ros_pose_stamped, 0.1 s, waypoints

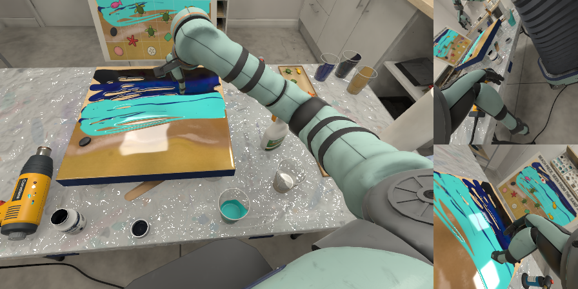R 565 -142 232, 1 1 -100, 100 5 1, 27, tips 13 12 104, 13 66 105, 5 36 62. L 271 518 101, -7 -3 -100, -41 91 0, 81, tips 13 16 100, 18 -95 101, 3 -95 102. Base. Head -25 50. Camera 118 -31 613, 49 -27 -83, -42 -91 5
right_pose: {position: {x: 0.5646, y: -0.1416, z: 0.2324}, orientation: {x: 0.689, y: 0.724, z: 0.005, w: 0.001}}
right_gripper: {position: 0.0270}
right_thumb: {thumb_x: 0.0126, thumb_y: 0.0118, thumb_z: 0.1040}
right_index: {index_x: 0.0126, index_y: 0.0664, index_z: 0.1052}
right_middle: {middle_x: 0.0053, middle_y: 0.0363, middle_z: 0.0620}
left_pose: {position: {x: 0.2706, y: 0.5181, z: 0.1007}, orientation: {x: 0.210, y: -0.977, z: 0.008, w: 0.037}}
left_gripper: {position: 0.0806}
left_thumb: {thumb_x: 0.0131, thumb_y: 0.0162, thumb_z: 0.1001}
left_index: {index_x: 0.0177, index_y: -0.0951, index_z: 0.1010}
left_middle: {middle_x: 0.0034, middle_y: -0.0951, middle_z: 0.1025}
base: {forward: 0.0000, left: 0.0000, turn_left: 0.000}
head: {pan: -0.435, tilt: 0.874}

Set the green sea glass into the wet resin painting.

right_pose: {position: {x: 0.5659, y: -0.1705, z: 0.2363}, orientation: {x: 0.698, y: 0.716, z: 0.000, w: 0.003}}
right_thumb: {thumb_x: 0.0127, thumb_y: 0.0117, thumb_z: 0.1040}
right_index: {index_x: 0.0126, index_y: 0.0663, index_z: 0.1052}
right_middle: {middle_x: 0.0053, middle_y: 0.0367, middle_z: 0.0612}
left_pose: {position: {x: 0.2705, y: 0.5181, z: 0.1005}, orientation: {x: 0.210, y: -0.977, z: 0.008, w: 0.038}}
left_thumb: {thumb_x: 0.0128, thumb_y: 0.0167, thumb_z: 0.0998}
left_index: {index_x: 0.0177, index_y: -0.0960, index_z: 0.1006}
head: {pan: -0.432, tilt: 0.873}
